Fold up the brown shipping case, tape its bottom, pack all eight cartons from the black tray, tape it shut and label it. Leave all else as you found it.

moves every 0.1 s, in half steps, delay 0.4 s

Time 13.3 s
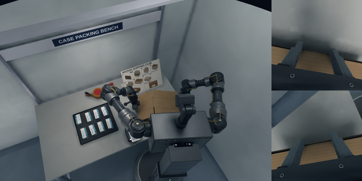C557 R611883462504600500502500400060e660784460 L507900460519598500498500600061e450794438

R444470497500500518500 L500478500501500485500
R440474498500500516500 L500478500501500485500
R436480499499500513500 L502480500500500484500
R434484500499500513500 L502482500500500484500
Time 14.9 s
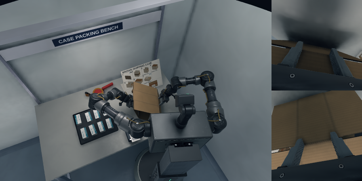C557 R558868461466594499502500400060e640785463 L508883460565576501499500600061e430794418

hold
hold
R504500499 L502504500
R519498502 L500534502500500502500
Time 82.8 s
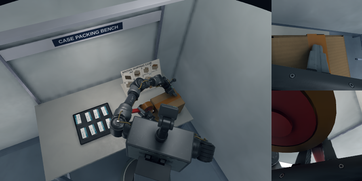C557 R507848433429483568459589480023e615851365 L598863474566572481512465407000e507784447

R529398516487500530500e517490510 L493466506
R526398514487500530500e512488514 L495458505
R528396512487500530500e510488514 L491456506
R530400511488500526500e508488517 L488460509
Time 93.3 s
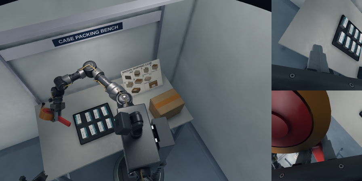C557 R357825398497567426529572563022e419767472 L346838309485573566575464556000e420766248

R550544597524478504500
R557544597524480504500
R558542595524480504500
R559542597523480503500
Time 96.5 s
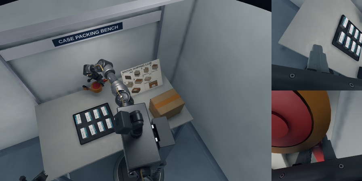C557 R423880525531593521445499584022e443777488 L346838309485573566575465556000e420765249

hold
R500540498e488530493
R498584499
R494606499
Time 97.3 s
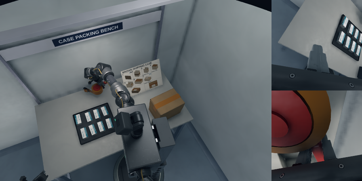C557 R423895525532593520446500584022e437788482 L346838309485573566575465556000e420766248

R502524500500500502528
R500514500
hold
hold
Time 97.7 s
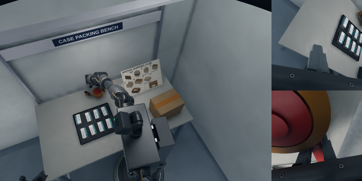C557 R423907525531593520445500584022e433801475 L346838309485573566575465556000e420766248

hold
hold
R500500500
hold
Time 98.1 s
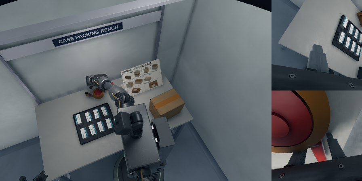C557 R422909525531593521446500584049e432803474 L346838309485573566575464556000e420766248

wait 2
R502454500
R501408498500500500530
R506384492
R510392483498504500500
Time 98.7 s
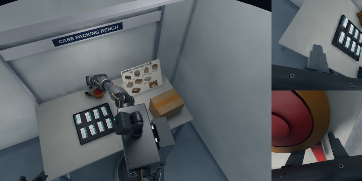C557 R422909525531593520445500584050e432803474 L346838309485573566575464556000e420766248

R509414479497516503500
R506438476496528507500
R508454473494536508500
R511458470494538508500
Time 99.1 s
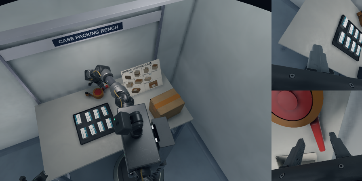C557 R423892524531593521446499584062e438787483 L346838309486573566575464556000e420766248

R513460468494538510500
R515460468495538512500
R516460465494538510500
R516460463494538510500
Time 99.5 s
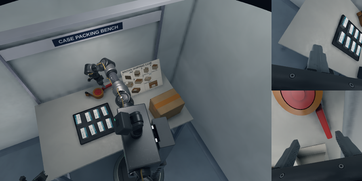C557 R425878518529595510466500594080e449775491 L346838309486573566575464556000e420766248

R514462464494538508500
R514462466491538506500
R512462464491536504500
R512460464490538502500
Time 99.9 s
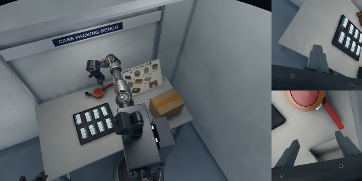C557 R428870511523597500493502600080e461770495 L346838309485573566575464556000e420766248

R512460464490538500500
R512462466490538500500e534478504 Le500502500
R510462467490536500500e534466504
R513462468490536500500e535464502
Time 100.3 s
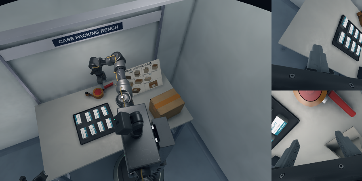C557 R431862504517598489520507598080e470767497 L346838309485573566575464556000e420766248

R513460468490538502500e539462499
R512462466490538500500e541462498
R512460464487536499500e534462496
R511460462486536495500e528466495
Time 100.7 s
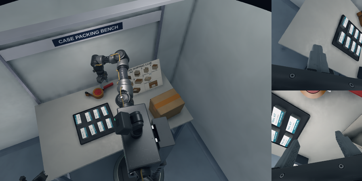C557 R433855498513597479542513590080e476763497 L346838309485573566575465556000e420766248

R511458462484536494500e528472495
R513458462484536494500e536480495
R514458464486534493500e535476493
R514458464486534493500e539474492
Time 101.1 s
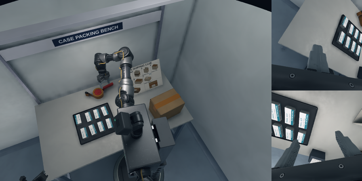C557 R436846490506595468567520571080e485754497 L346838309485573566575464556000e420766248

R516456463484536494500
R515452461484536494500
R516454463484534492500
R514456464484532492500
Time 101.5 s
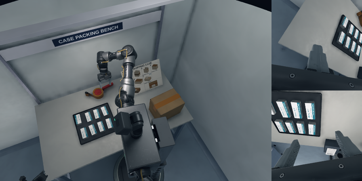C557 R438838483502591459582522553080e491750496 L346838309485573566575464556000e420766248

R512460466483532490500
R511462469482532486500
R512462472480530486500
R510460473480530486500
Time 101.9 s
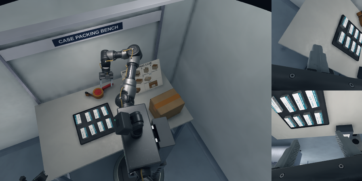C557 R441827474494586449595521525080e503747494 L346838309485573566575464556000e420766248

R511460470480530486500
R513460468480530486500
R513460468480530486500
R511462470483530488500
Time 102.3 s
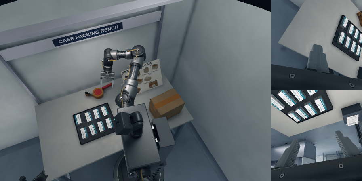C557 R444819468490579440599513500080e510747492 L346838309486573566575464556000e420766248

R508474482488520493500
hold
hold
hold
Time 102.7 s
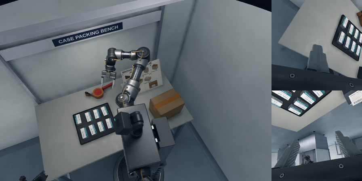C557 R446812463484573433598503480080e517749490 L346838309485573566575464556000e420766248

hold
hold
R501500498 B495500495
B485500487
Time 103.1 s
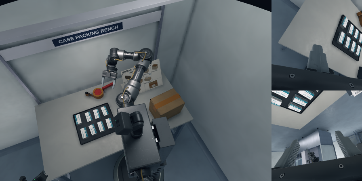C557 R446810461481571432597500474080e521751489 L346838309485573566575465556000e420766248

B475500478
R512498505 L510492506 B466501470
L510492506 B456501462
B449502456
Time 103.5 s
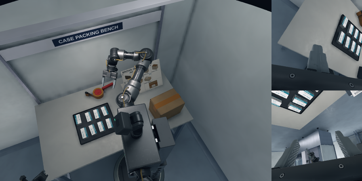C557 R450810462481571432596500473080e526751489 L347839312487573567576464554000e421766251

R506498499 L504498499 B443503450
B437503445
B434503445
B434503443
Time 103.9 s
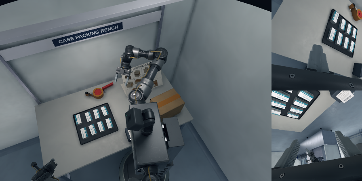C557 R477810471474571434593500464080e549750490 L361838330493573568581464547000e426766260

L502498500 B433504442
R500500498 B435503444
B439503448
B443503451
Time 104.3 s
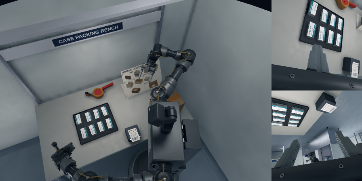C557 R527810479463571439586500449080e599750486 L389838360504573568587464533000e441766279

B450502456
B458502464
L493502498 B466501471
R492500500 L493504498 B476501480
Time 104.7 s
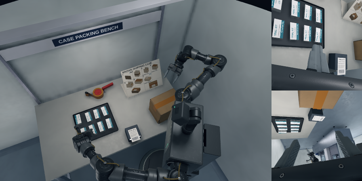C557 R584810477452570447575501433080e662750468 L425838387517573566592465516000e464766300

B486501489
R490500500 L493504498 B498501493
B512500486
L492504502 B527500468
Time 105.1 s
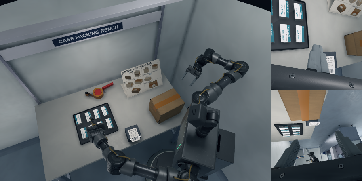C557 R610810473448570452569501427080e685751458 L444837396522573564593465508000e473766306

R495502503 L494506510 B540499450
Re500506500 B549498439
R499502506 L500504508 B552497435
B550497439
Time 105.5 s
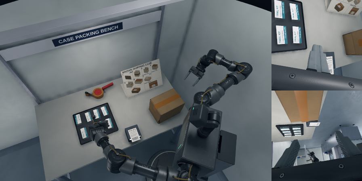C557 R613810473446571454566501425080e689751455 L445837402524573564594465504000e473766309

L504498499 B542498449
B530499464
R502498493 L502496493 B514499482
L502494491
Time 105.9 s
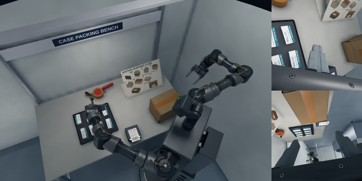C557 R618810480439571465550500413080e690751446 L439838444537573557592464486000e449766349

R504498493 L503492489
hold
hold
hold
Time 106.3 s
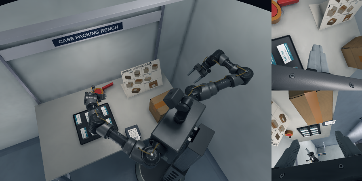C557 R620810482436571469544500410080e690751443 L439839459541573554591464480000e442766363

hold
hold
hold
R501498498
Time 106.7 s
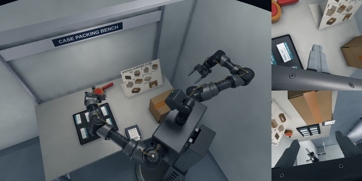C557 R620810481436571469544501410080e690751443 L439838457541573555591465480000e442766362

L498502500
R498502500
R498510500e500510500 L500510500e500510500
R500522500e500524500 L502522500e500522498
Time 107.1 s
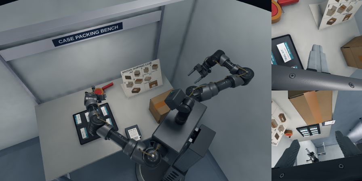C557 R620810481436571469544501410080e690751444 L439837457540573555591465480000e442766362

R502536500e500538500 L501536498e500536498
R500546500e500544500 L500546500e500546500
R498556500e500550502 L498556500e500554502
R500556500e500550502 L500556500e500552502
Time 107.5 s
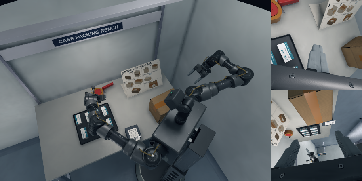C557 R620812482436571469544501410080e690754444 L439840457540573555591465480000e442768362

R500548500e500544500 L500546500e500546500
R501542498e500542500 L500542500e500544500
R501542498e500544500 L500542498e500544500
R500538500e500542500 L500540498e500540500
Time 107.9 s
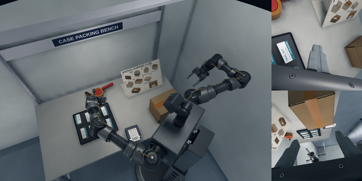C557 R620822482436571469544500410080e690761444 L439850457541573555591464480000e442776362

R498538500e500538500 L500540500e500538500
R500540500e500538500 L500540500e500540500
R500538500e500538500 L500536500e500538500
R500538500e500540500 L500536500e500538498
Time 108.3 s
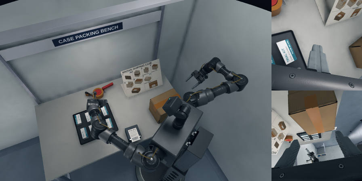C557 R620831481436571469544500410080e690770444 L439859457541573555591465480000e442786362

R500540498e500544500 L500540500e500542500
R500542498e500542500 L500542500e500542500
R500536500e500538498 L500536500e500536498
R500524500e500534498 L500526498e497530497
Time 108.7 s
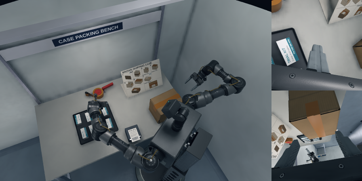C557 R620840482436571469544501410080e690780444 L439868457540573555591465480000e442796362

R500510500 L500512498
hold
hold
hold
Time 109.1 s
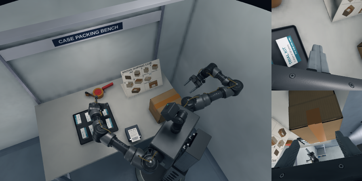C557 R620847482436571469544500410080e690787444 L439875457541573555591464480000e442802362

hold
hold
R500502498 L524496496492490492540
R501504498 L545490491485480481540
R502506500 L555488489480476476540
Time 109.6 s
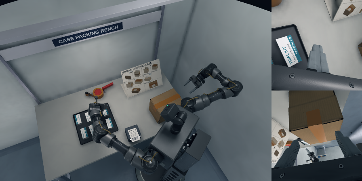C557 R620848482436571469544500410080e690789444 L439875457541573555591465480000e442804362

R500506500 L552488487480476476540
L553488491480476478540
R498504500 L554490493480476476540
R500506500 L551490492480476476538
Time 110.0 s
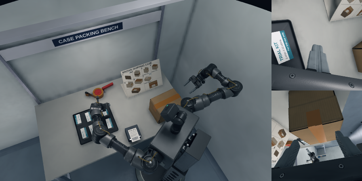C557 R620848482436571469544500410080e690789444 L445874456542574553589456491006e441803360

R500506500 L550492492480474476500
L557490490480476478500
R500502498 L569488487478476479500
R500504498 L569486487478476479500
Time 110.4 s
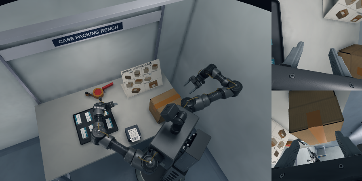C557 R620849482436571469544500410080e690790444 L456872454545574550580442513064e440803358

R500506500 L565486488478476479500
R498506500 L559488490478476479500
R498506500 L557488490476476479500
R500506500 L556490492476476479500
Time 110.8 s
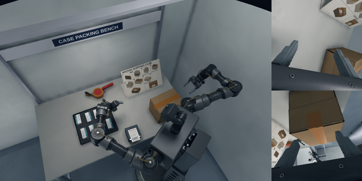C557 R620850482436571469544501410080e690790444 L471869452548574547564433539080e439805356

R500504502 L558490492478476479500
R500504502 L559490490478476479500
R500504500 L559486488477476481500
R500504498 L559486490475476481500e508498517
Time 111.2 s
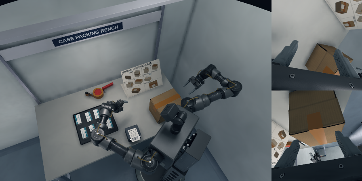C557 R620852482436571469544500410080e690791444 L483867450551574544544433560080e439807357

R500504500 L559488490475476481500e510500514
R500504500 L561488489477476481500
R498504500 L563488489477476481500
R498504500 L567486490475476481500
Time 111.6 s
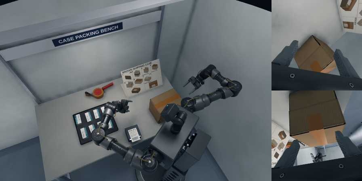C557 R619852482436571469544500410080e690791445 L493865448554573542526438574080e440809358

R500506500 L569486487475478481500
R500506500 L565486488475478481500
R500504500 L555488489475476481500
R498504499 L550490492473476484500
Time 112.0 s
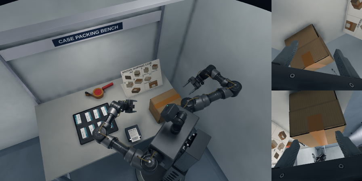C557 R619853482436571469544500410080e690792445 L506862446556573539504450587080e442811361

R498504499 L550490492473476484500
R500504500 L551488492473476484500
R502504500 L553488491473476484500
R500504500 L555488491473478484500
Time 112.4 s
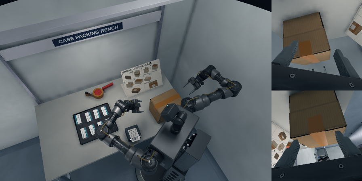C557 R619854482436571469544501410080e690792445 L519859444559572536483468593080e445813366

R500504498500500498500 L551488490476478485500
L533492494485486489500
hold
hold
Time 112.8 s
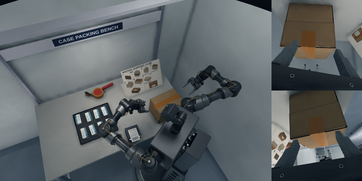C557 R619855482436571469544501410080e690792445 L530857442562572532464489593080e449815371

hold
R500500500 L500500498
hold
R500502502
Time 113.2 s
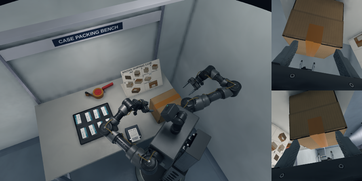C557 R619856482437571469544500410080e690792445 L536856441564571531456500590080e452817374

hold
hold
hold
R488534495495498512500 L511534503506498490500
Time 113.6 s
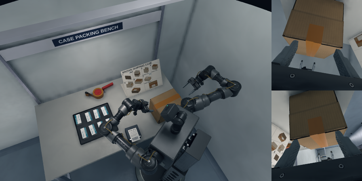C557 R619856482437571469544500410080e690792446 L536856441564571531456500590080e452817374

R475568490489496521500 L524570506511496479500
R469584489486496526500 L531588507512496472500
R469576489488496526500 L529580509512496472500
R470560487489498523500 L531564509513496476500e518594465
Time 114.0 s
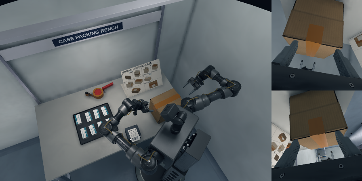C557 R619857482436570469544500410080e690792446 L536856441564570532456500590080e452817374

R473540484490500519500 L529544507512498481500
R478522487495500512500 L522522507507500488500
R485508491 L516508506
R488500493 L514500507
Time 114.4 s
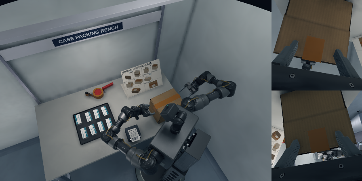C557 R613873480426554460547500412080e688802452 L542873443575554538454501589080e454839367

R488498493500502500500e504512491 L512500505
Re504514493
R494500493 L507498502
hold
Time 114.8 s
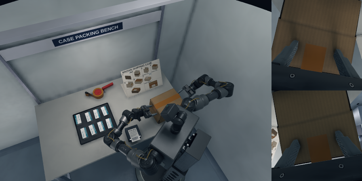C557 R609877477422547458547500412080e687808454 L546877445578547541453500588080e457848365

hold
hold
R495476495 L507476502
R495456495502498501500 L509454504504498499500
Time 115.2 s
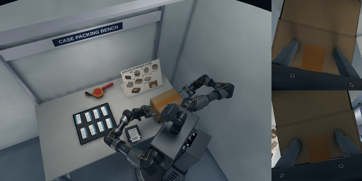C557 R608877477422547459546500411080e688810453 L547877445578548541454500589080e458848365

R495454495515498509500 L509448502516498504500
R492462494525498517500 L506458501530500511500
R491468496530496523500 L507464502536500512500
R491472498531496525500 L509468502538500511500
R491480498529494528500 L509476504539500509500
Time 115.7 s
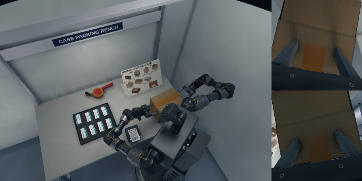C557 R608873477422548460546501411080e688808451 L547873445578547541453500589080e457846366

R491486496528494528500 L509484502539502507500
R491488496526492529500e504528483 L509488502538504505500
R491490496526490529500 L509488502538504505500
R491494498526488529500 L511492502538504505500
